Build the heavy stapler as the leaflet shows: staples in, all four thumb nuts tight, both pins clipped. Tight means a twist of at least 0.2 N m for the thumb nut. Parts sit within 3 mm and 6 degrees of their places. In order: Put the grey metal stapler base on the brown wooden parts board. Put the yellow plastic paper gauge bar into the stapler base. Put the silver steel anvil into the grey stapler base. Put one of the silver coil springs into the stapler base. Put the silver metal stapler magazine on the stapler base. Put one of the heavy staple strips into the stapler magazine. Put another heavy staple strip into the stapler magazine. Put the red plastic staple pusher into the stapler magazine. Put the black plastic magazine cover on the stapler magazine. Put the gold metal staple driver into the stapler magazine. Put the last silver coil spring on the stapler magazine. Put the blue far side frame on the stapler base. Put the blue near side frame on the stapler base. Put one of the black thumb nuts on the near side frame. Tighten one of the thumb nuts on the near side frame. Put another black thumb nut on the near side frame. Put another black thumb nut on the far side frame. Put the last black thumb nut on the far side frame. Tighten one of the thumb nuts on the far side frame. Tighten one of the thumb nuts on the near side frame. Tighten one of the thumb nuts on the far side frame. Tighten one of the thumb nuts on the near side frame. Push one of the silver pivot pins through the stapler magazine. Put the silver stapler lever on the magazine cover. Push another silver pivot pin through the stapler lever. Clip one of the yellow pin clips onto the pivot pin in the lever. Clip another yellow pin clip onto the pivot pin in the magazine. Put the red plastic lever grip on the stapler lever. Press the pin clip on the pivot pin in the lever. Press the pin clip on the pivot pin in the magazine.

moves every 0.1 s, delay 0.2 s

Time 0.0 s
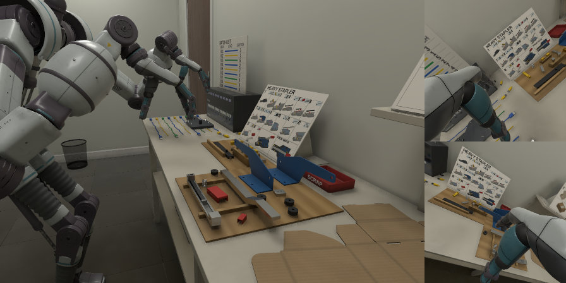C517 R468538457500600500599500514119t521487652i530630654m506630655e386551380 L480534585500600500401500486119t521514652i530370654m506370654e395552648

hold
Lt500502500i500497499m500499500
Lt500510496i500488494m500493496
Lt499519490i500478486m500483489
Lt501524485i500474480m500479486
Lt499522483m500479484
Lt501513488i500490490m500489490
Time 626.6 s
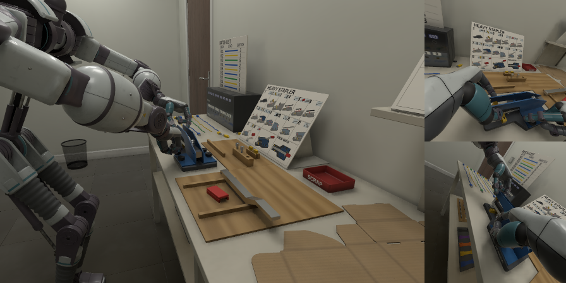C517 R468588485514597518532479592000t544596617i540639649m507550580e406490361 L470568537521571433405500470017t521468653i523416654m509445593e393516673

R507501496
R506501494
R506501492i498494502
R505501491i498493502
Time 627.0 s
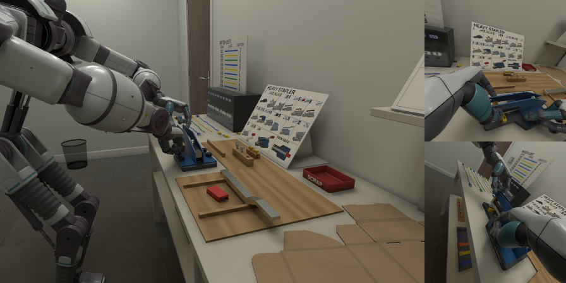C517 R470588484514597518532479592000t544596617i542638649m507550580e407490362 L470568538521571433405500470017t521468653i523416654m509445593e393516673

R503501491i498492503
R501501491i499492503
R499500492
R498500492
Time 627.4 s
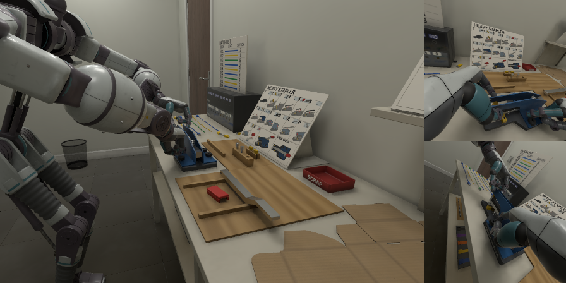C517 R472588481514597518533479592000t544596617i539636649m507550580e406489361 L470568537521571433405500470017t521468653i523416654m509445593e393516673

R497500493i501497501
R496500494i502499500
R495500494i502500500
R495500495i502502499
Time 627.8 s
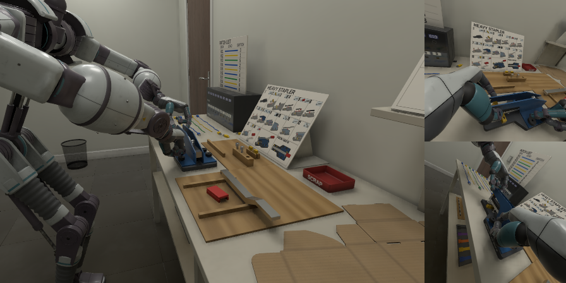C517 R472588478514597518533479592000t544596617i538631651m507550580e403488360 L470568537521571433405500470017t521468653i523416654m509445593e393516673

R493500495i503502500
R492500496i503502499
R491500497i504503499
R490500499
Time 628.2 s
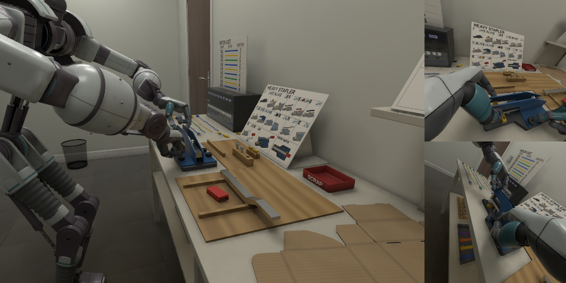C517 R470588476514598517533479592000t544596617i538633651m507550580e401488358 L470568537521571433405500470017t521468653i523416654m509445593e393516673

R491500501i502503499
R492500503i500502499
R493500505i499502499
R494500506
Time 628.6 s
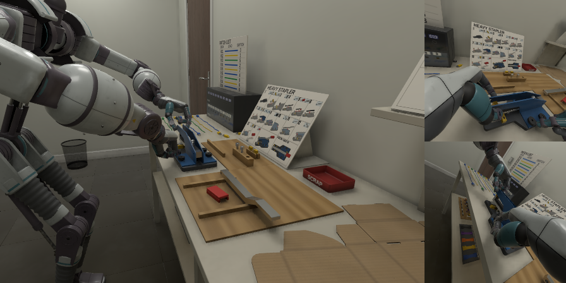C517 R466588475514597518533479592000t544596617i542635650m507550580e398487357 L470568537521571433405500470017t521468653i523416654m509445593e393516673

R495500508
R497500509i501504499
R498501510
R500500510i500506498
